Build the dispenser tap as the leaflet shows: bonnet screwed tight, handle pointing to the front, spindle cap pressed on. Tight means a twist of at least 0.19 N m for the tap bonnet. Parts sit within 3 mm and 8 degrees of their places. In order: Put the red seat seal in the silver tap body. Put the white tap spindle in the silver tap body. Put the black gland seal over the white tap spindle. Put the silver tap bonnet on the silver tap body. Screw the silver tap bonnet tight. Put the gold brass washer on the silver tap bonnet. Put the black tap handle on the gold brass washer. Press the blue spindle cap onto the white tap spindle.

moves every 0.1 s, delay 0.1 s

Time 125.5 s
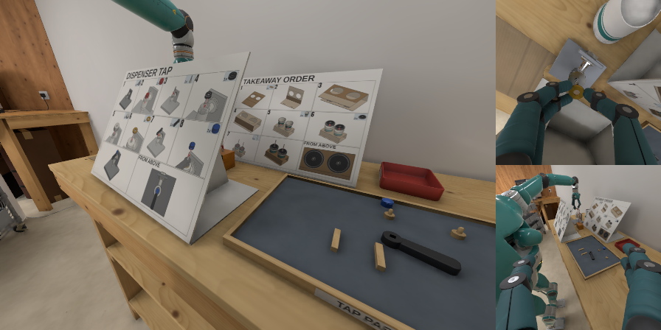C522 R584473220444529578582503558126t500425646i512574647m488574647e587509130 L448510404499600499600501501015t500516645i512483646m488484647e426446334 E548522

L500505500
hold
hold
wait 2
L500501500
L500503500
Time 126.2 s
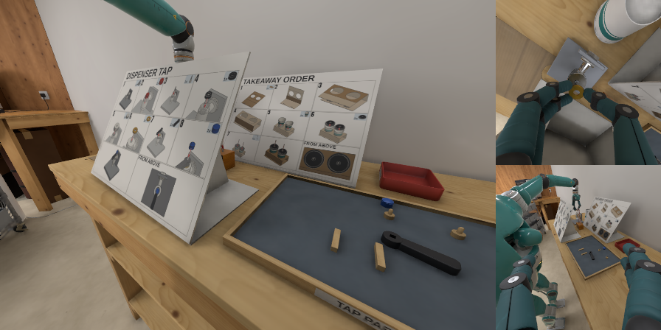C522 R584473220444529578582503558126t500425646i512574647m488574647e587509130 L448512404499600500600501501015t500516645i512483646m488484647e426447334 E548522

L499505500501500500500
L500505501
L500505500
L500506500
L500506500
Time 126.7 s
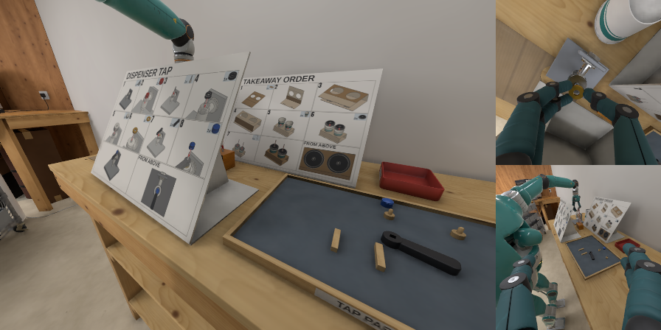C522 R584473220444529578582503558126t500425646i512574647m488574647e587509130 L448515404499600501600501501015t500516645i512483646m488484647e425447334 E548522

L500506500
L500506500
L500505500
L500505500
L500504500
